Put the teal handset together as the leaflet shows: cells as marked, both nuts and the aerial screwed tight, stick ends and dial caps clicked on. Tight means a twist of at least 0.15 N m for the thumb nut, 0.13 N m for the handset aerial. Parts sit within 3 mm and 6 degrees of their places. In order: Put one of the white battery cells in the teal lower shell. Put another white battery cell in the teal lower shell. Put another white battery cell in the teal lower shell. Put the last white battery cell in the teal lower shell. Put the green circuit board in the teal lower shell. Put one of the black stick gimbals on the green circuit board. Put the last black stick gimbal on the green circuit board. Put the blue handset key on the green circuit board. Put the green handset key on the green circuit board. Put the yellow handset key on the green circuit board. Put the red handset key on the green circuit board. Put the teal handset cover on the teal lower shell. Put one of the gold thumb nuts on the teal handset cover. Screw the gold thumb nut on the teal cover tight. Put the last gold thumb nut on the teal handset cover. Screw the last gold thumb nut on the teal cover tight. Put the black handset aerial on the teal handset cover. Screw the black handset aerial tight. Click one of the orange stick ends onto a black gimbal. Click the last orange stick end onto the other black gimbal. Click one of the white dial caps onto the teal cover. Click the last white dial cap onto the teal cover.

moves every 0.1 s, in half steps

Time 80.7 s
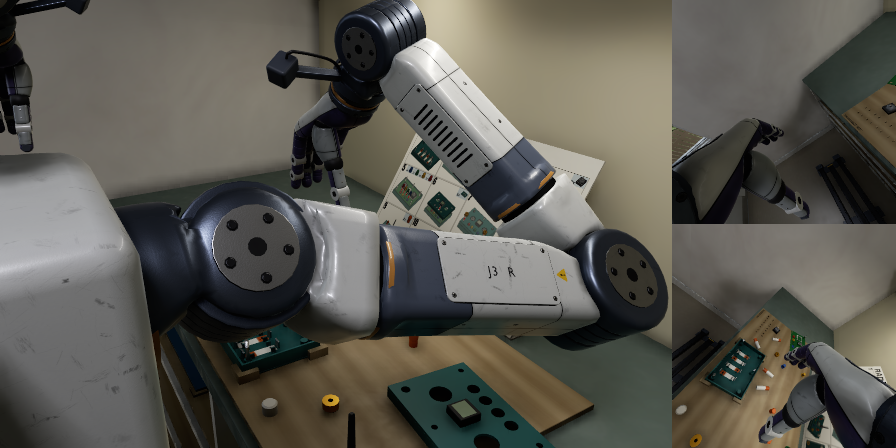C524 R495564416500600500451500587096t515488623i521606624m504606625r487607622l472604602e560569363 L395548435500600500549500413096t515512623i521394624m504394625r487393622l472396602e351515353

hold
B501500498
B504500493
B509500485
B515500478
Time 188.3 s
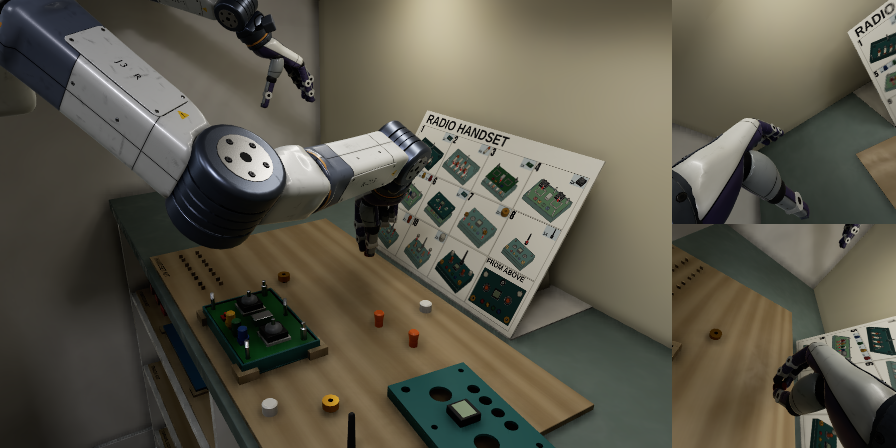C524 R512606466501600500475500597005t515537624i524555625m506559625r490541558l478541552e472549379 L474562566500600500417500444096t515512623i521394624m504394625r487394622l472396602e375494572

R377494427501408502500r500501499
R375500427501406502500
R375502425499406502500
R375502425499406502500m500494497r499501499
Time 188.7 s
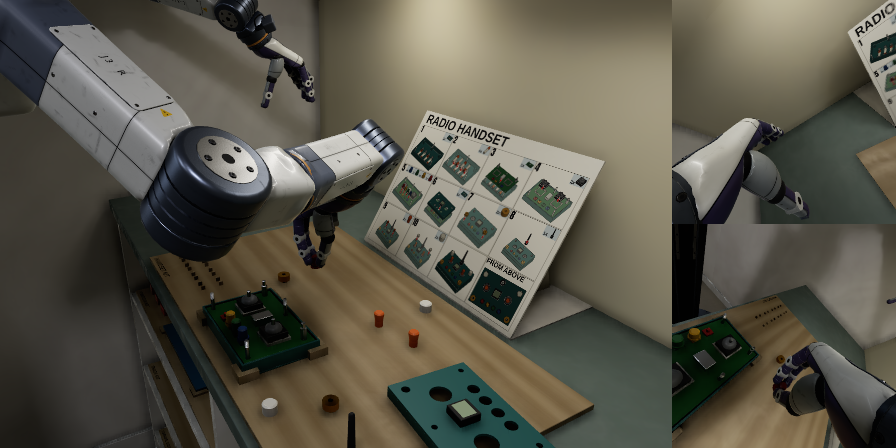C524 R489605452501600501425500566005t515537624i524555625m506558625r490541557l478541551e469547369 L475562566500600500417500444096t515512623i521394624m504394625r487394622l472396602e375494572

R375502425499408502500
R377502427499410502500e494486471
R392512435499418502500e496490478
R409528445499430502500
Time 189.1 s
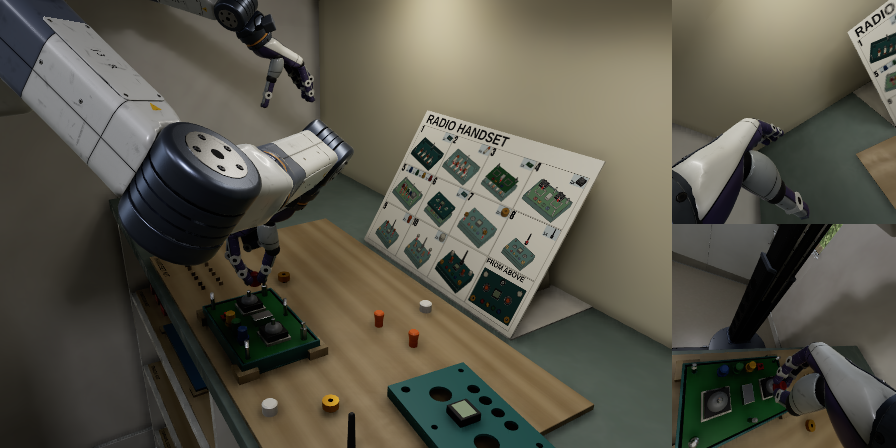C524 R466606438501600500401501514005t515537624i524555625m507558625r490542556l478542551e468544363 L474562566500600500417500444096t515512623i521394624m504394625r487394622l472396602e375494572

R438536464501452502500
R465532479501474502500
R488520493
R498514499498498501500
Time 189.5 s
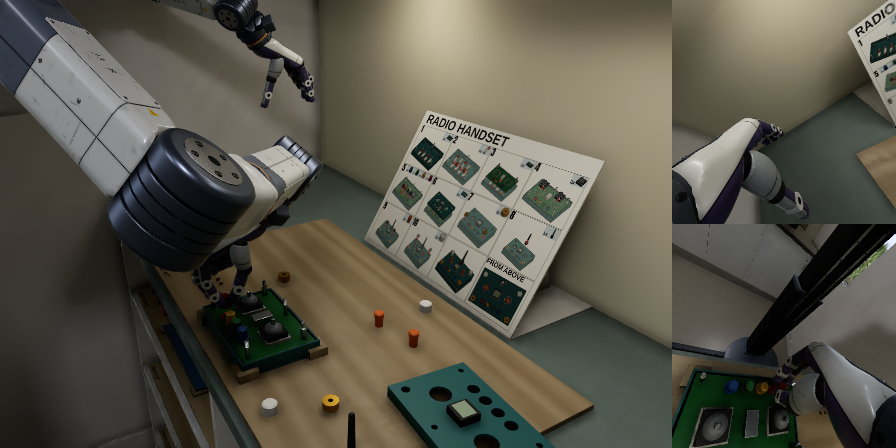C524 R458611433500600501400500492005t515537624i524554625m507558625r490542556l478542551e466546362 L474562566500600500417500444096t515512623i521394624m504394625r487394622l472396602e375494572

hold
R500506500
hold
hold
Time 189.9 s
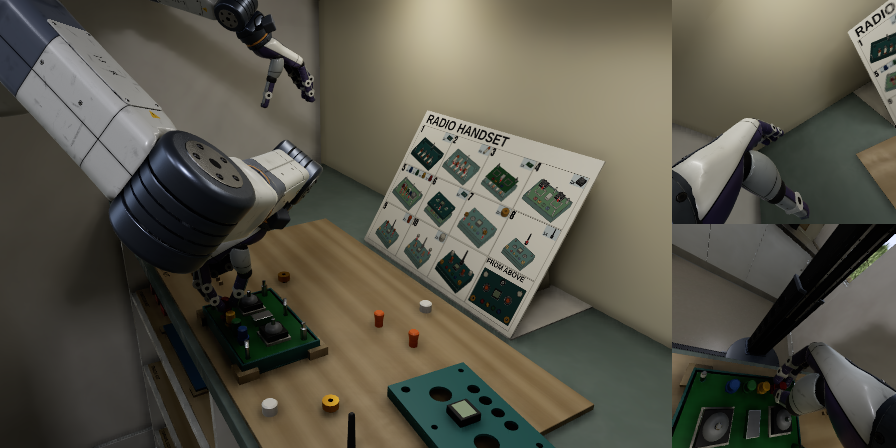C524 R458613433500600500400500492005t515537624i524554625m507558625r490542556l478542551e466546363 L474562566500600500417500444096t515512623i521394624m504394625r487394622l472396602e375494572

hold
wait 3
R500502500
R498506501
R499508502
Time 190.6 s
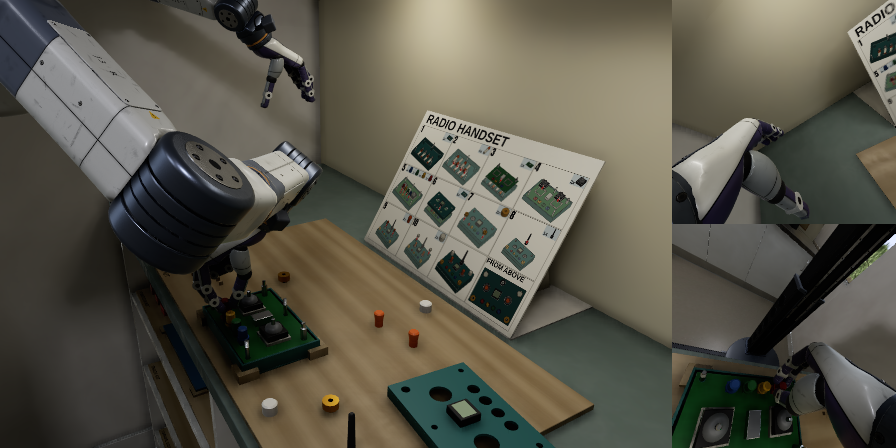C524 R458613433500600500400500492005t515537624i524554625m507558625r490542556l478542551e466546363 L474562566500600500417500444096t515512623i521394624m504394625r487394622l472396602e375494572

R499508502
R500508500
R500510500
R499510498i499496499r500501500
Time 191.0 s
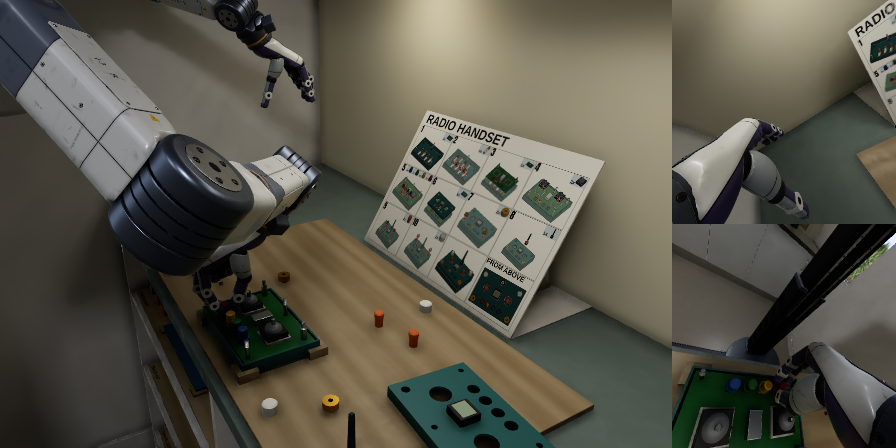C524 R458615433500600500400500492005t515537624i524554625m507558625r490542556l478542551e466547364 L474562566500600500417500444096t515512623i521394624m504394625r487394622l472396602e375494572

R500510500
R500508500
hold
R500500500
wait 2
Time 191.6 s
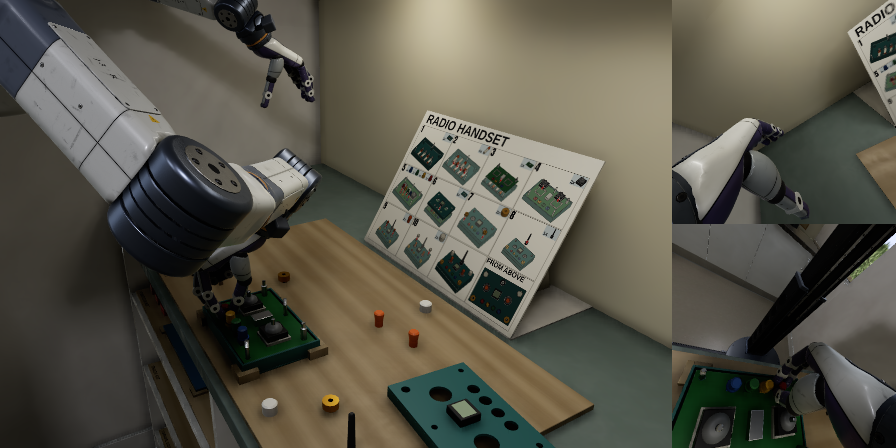C524 R458616433500600500400500492005t515537624i524555626m507558625r490543556l478542551e466547364 L474562566500600500417500444096t515512623i521394624m504394625r487394622l472396602e375494572

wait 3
R500502500t500507498i499497499m499495498
Rt500503499i500499499m500498499
Rt500499500i500501500m500501500
R500498500t500497500i500503500m501503500
R502486499500502500500t500495500i500505500m500505500
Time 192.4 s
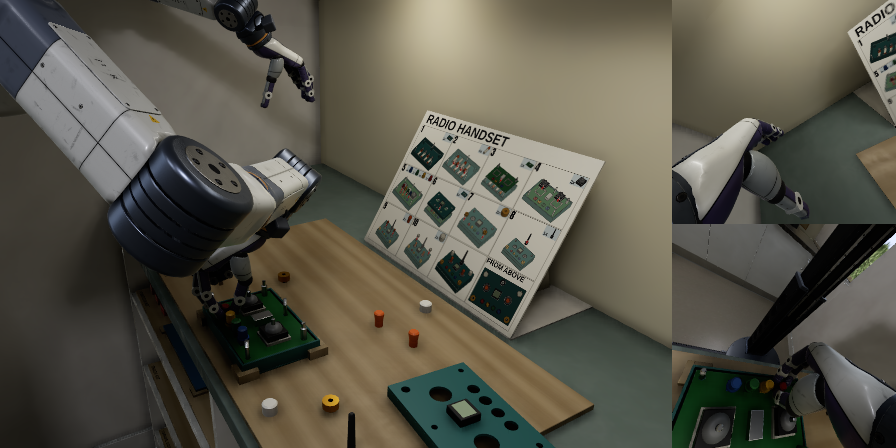C524 R458616433500600500400500492008t515535624i525556625m506560625r490543556l478542551e466547364 L474562566500600500417500444096t515512623i521394624m504394625r487394622l472396602e375494572

R507468496500506500500t500483500i502521500m500518500r500499502l500499504
R528452482500528500500i499519500m500516500r500498506l500499503
R552446464500552500500i499513500m500510500r500499504l501498506
R580460446500580500500l501500503
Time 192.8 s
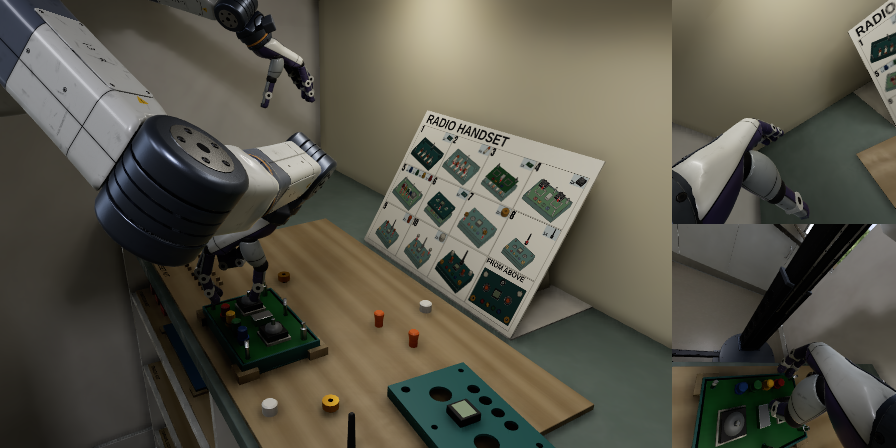C524 R462608431500600500400500508042t515519624i524575626m507576625r490541561l478540555e466542357 L474562566500600500417500444096t515512623i521394624m504394625r487394622l472396602e375494572

R594478436500594500500t500499500r500500502l500500503
R603494431500602500500l500500502
R603498431500604500500r500500502
R605500431500604500500r500500502
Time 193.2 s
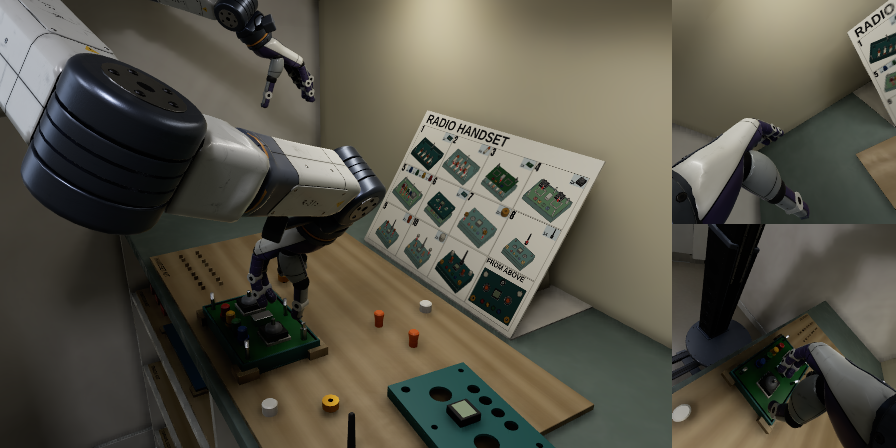C524 R483605417499600500431500572043t515518624i524576626m507576625r490541563l478540558e462528342 L475562566500600500417500444096t515512623i521394624m504394625r487394622l472396602e375494572

R605500431499604498500r500500502l501500501
R605500429501604498500r500500502
R605500429501606498500
R605502429499606498500r500499501l500499501
